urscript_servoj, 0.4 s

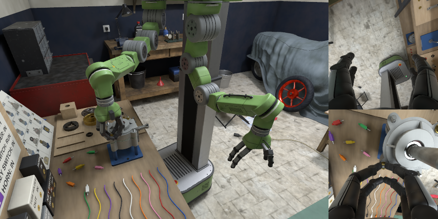R joints -42 58 14 23 140 118 -1, 543 218 161, -1 0 -100, -100 -4 1, 4, tips 19 -9 146, 18 11 146, -18 6 144, -18 -6 144. L joints 85 -15 48 79 59 -146 122, 114 573 70, 0 0 -100, 85 -53 0, 126, tips 18 74 147, 18 -74 147, -18 -74 147, -18 74 147. Torso joints 718. Base. Camera 693 832 645, -47 -71 -52, -83 55 -1
servoj([-0.7294, 1.0156, 0.2522, 0.4032, 2.4496, 2.0625, -0.0090]) # right
rq_move(247) # right
set_thumb([0.019, -0.009, 0.146]) # right
set_index([0.018, 0.011, 0.146]) # right
set_middle([-0.018, 0.006, 0.144]) # right
set_ring([-0.018, -0.006, 0.144]) # right
servoj([1.4857, -0.2667, 0.8444, 1.3815, 1.0299, -2.5530, 2.1304]) # left
rq_move(0) # left
set_thumb([0.018, 0.074, 0.147]) # left
set_index([0.018, -0.074, 0.147]) # left
set_middle([-0.018, -0.074, 0.147]) # left
set_ring([-0.018, 0.074, 0.147]) # left
set_torso([0.718])
set_base([0.000, 0.000, 0.0000])

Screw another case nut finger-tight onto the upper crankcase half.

servoj([-0.7063, 1.1099, 0.0751, 0.4868, 2.4575, 2.0540, 0.8331]) # right
rq_move(255) # right
set_thumb([0.019, -0.003, 0.143]) # right
set_index([0.018, 0.000, 0.142]) # right
set_middle([-0.018, 0.002, 0.143]) # right
set_ring([-0.018, -0.002, 0.143]) # right
set_base([0.000, 0.000, -0.0001])
